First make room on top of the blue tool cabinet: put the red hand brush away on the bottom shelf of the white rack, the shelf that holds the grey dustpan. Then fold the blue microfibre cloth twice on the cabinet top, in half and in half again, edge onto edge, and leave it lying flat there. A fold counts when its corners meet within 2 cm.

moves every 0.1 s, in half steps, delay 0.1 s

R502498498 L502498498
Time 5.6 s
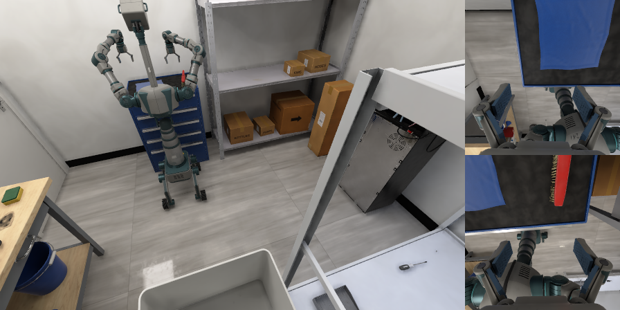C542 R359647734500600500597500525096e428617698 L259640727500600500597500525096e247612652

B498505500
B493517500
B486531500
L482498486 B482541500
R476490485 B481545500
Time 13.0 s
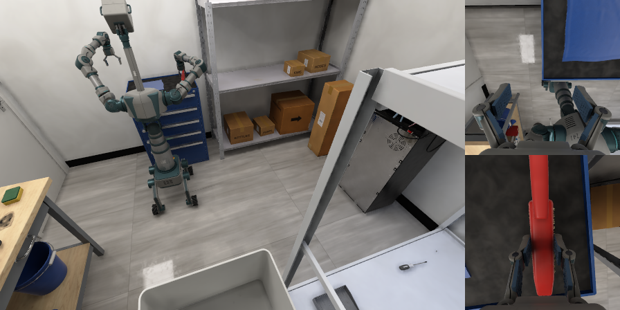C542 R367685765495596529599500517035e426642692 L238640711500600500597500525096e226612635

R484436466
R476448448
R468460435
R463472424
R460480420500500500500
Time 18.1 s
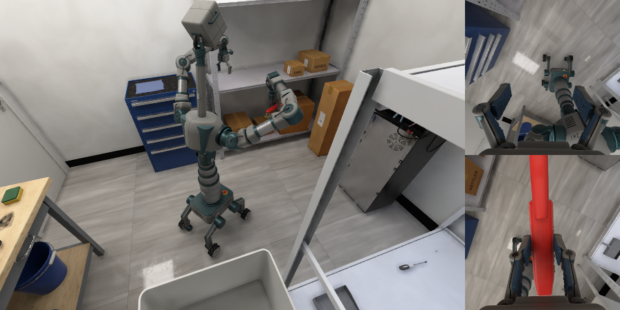C542 R571671560521596521570500428035e569633470 L485640641499600500575501434096e416612608

B507453458
B506459463
B505466469
B504472475
B504480482
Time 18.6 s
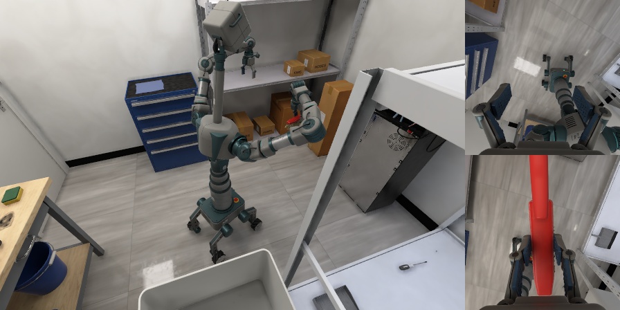C542 R599671523524596517557500418035e583632434 L528640617499600500564501423096e455613596

B502488489
B501495495
B503497498
B508496498
B514492496
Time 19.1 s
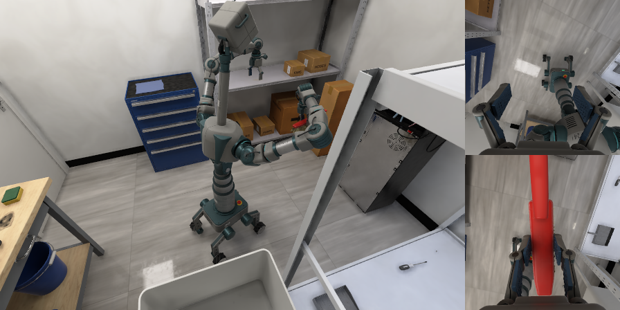C542 R603670517525595516554500416035e586632430 L535640613500600500561500421096e462613594

B519487493
B525483491
B530481489
B535479487
B539476486
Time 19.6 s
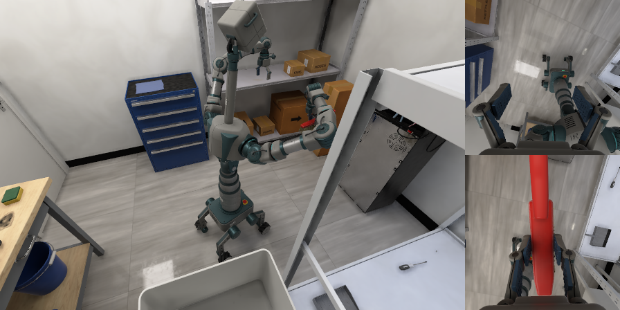C542 R620671514525596515551500414035e601633426 L555640612500600500558500419096e484612595

B544474484
B548471483
B551469481
B553466480
B556464479
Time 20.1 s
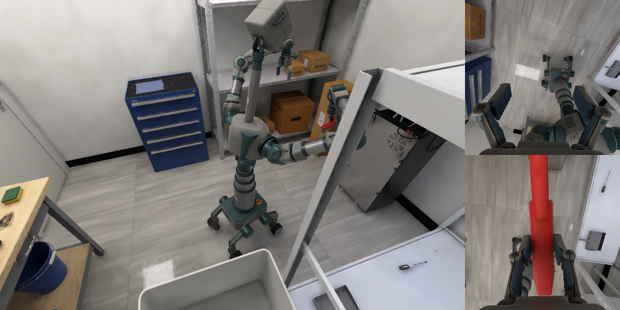C542 R648671508526596513546500411035e622633422 L588641610500600500554500416096e513612597

B558463479
B559463478
B560462477
B561461477
B561461478
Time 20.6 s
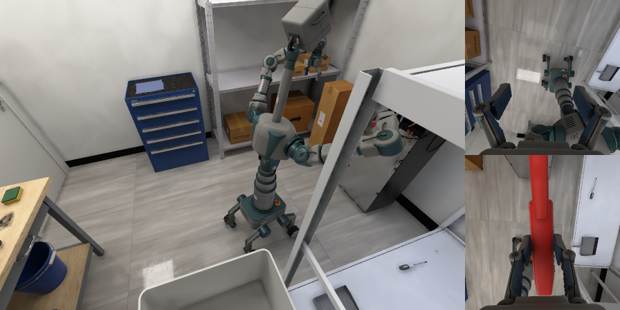C542 R691671495527596511538500407035e660633410 L641640601500600500546500411096e570612595

B560462478
B558463478
B557464479
B555466480
B552468481
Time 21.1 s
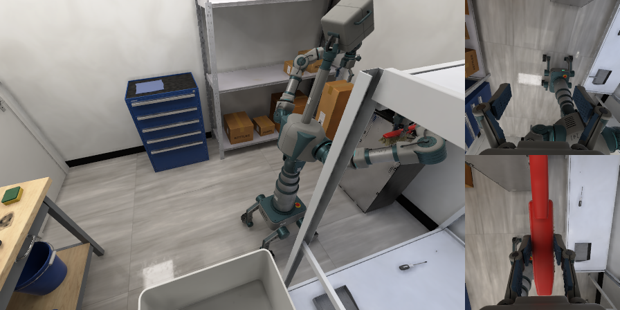C542 R729671479528596509530500405035e690633398 L688640589500600500538500408096e615612590

B549469481
B545471483
B541474485
B537477486
B532480488
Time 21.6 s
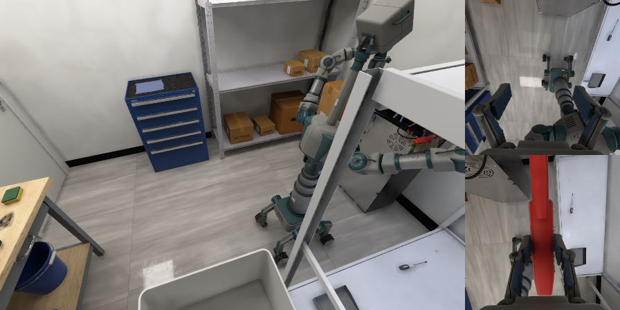C542 R757671464528596507524500403035e712633387 L724640577499600500532501405096e650612583

B527483490
B522487492
B517490494
B511493496
B505497498
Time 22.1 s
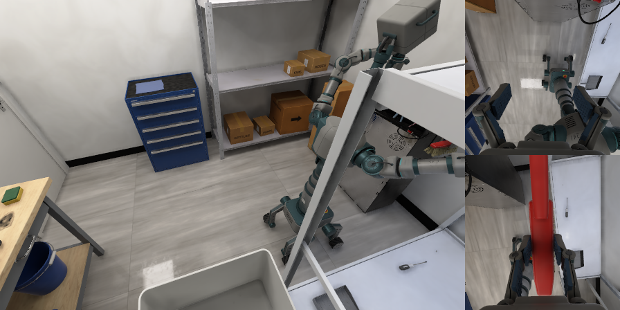C542 R771671457529596506521500402035e723633382 L741640571499600500529500404096e665612580

hold
hold
hold
hold
hold
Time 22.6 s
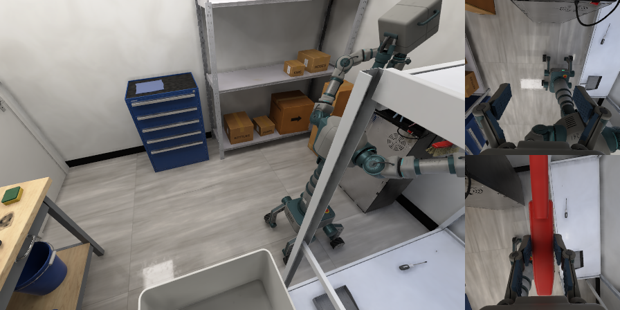C542 R771671457529596506521500402035e723633381 L742640571500600500529500404096e666612579

hold
hold
hold
hold
R498498500 L498500500
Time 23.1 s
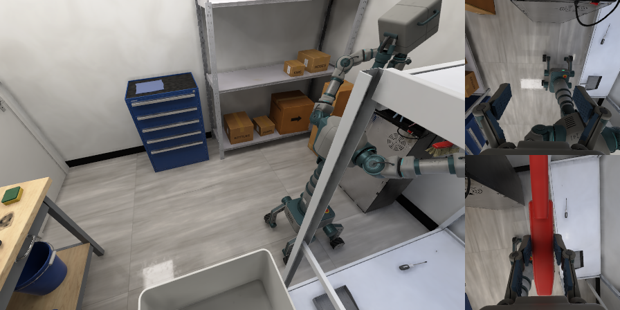C542 R772671456529596506521500402035e723633381 L742640570500600500529500404096e666612579

R498506500e522532501 L498510500e521530522
R498520500e538566502 L500524502e531560539
R502538502e545584503 L503538506498500502500e537580542
R502546502498500502500e543588505 L502548504e537584540
R498550502e539586505 L498552502e530582537
